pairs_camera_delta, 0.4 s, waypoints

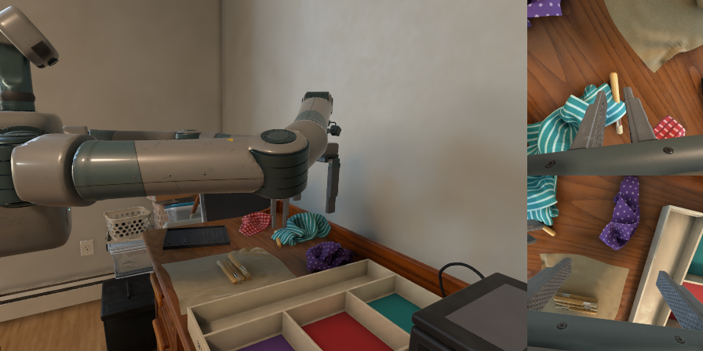R 134 73 835, -2 98 18, 52 16 -84, 128. L 53 163 1023, -2 98 18, -100 0 -10, 25. Base. Camera 423, 2 -98 -18

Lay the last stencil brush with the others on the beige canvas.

R: position x=+0 y=+0 z=+0 rotation rx=+0.0 ry=+0.0 rz=-0.1 | L: position x=+4 y=+51 z=-1 rotation rx=+0.0 ry=+1.8 rz=+0.4 grip=-2 | base forward=+0 left=+0 turn_left=+0.0
